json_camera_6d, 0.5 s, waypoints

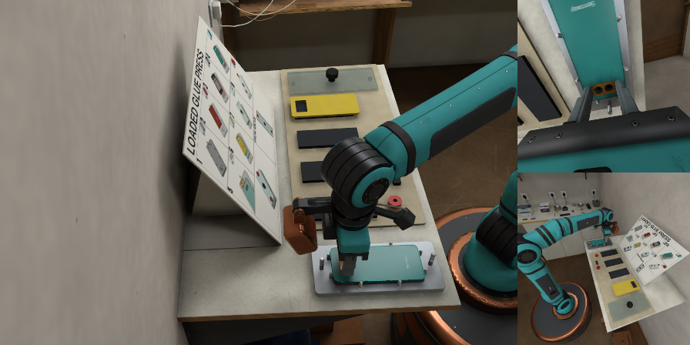R 157 153 931, 5 69 73, 0 73 -69, 40. Camera 832, -5 -69 -73
{"arm": {"position": [0.157, 0.153, 0.931], "rotation": [0.999, -0.040, -0.036, 0.004, 0.726, -0.687], "gripper": 0.040}}

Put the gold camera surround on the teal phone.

{"arm": {"position": [0.157, 0.157, 0.935], "rotation": [0.999, -0.035, -0.031, 0.004, 0.727, -0.687], "gripper": 0.055}}
